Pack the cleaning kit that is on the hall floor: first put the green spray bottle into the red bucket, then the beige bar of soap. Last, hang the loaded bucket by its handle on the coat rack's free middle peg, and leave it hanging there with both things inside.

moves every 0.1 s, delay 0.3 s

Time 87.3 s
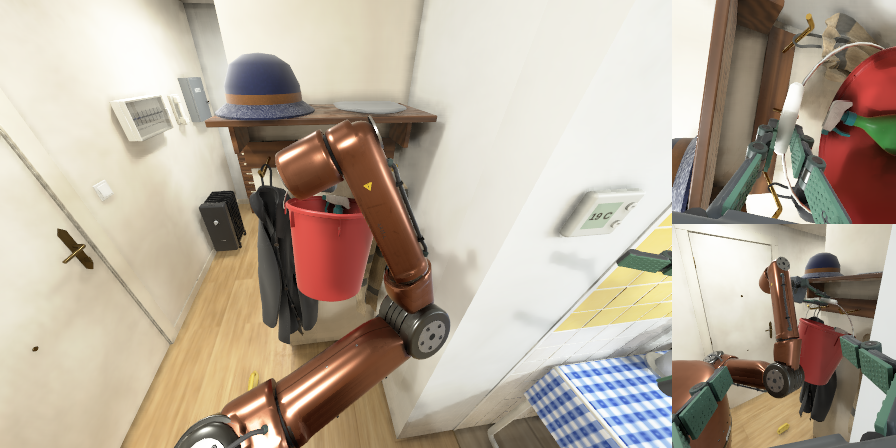C534 R586555289412507547545476586138e644629219 L496550390509531595495595469018e538601314 E538534

hold
hold
L497499509502500500500
L494502522
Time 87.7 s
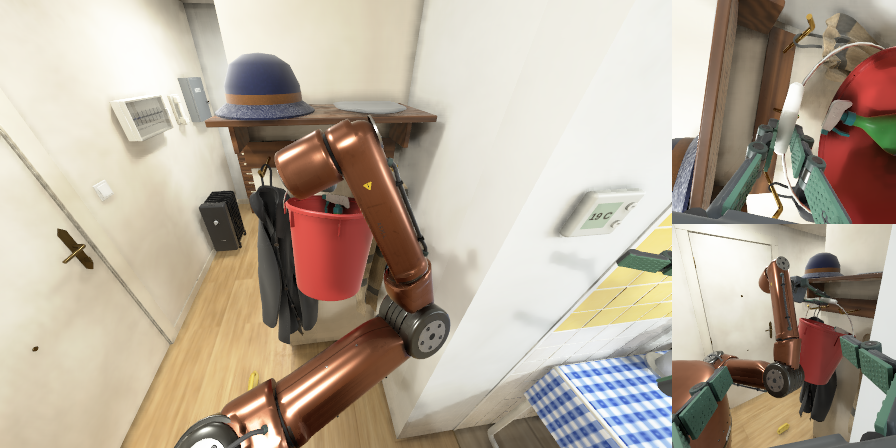C534 R586555289412507547545476586138e644629219 L496549390509531595495595469018e538600314 E538534

L491506537
L489508545502500499500
L490507545
L491504539
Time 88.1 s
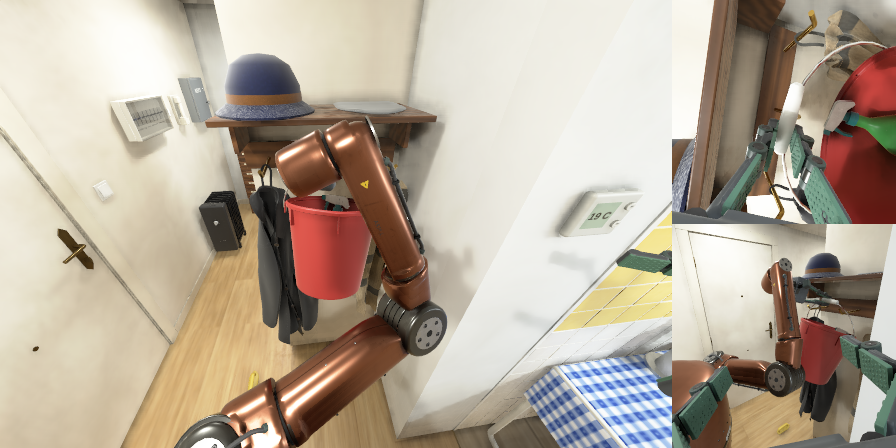C534 R586555289412507547545476586138e644629219 L495550395509531595495595469018e537601316 E538534

L493502533
L495500530
L495499529
L495498528e491498511
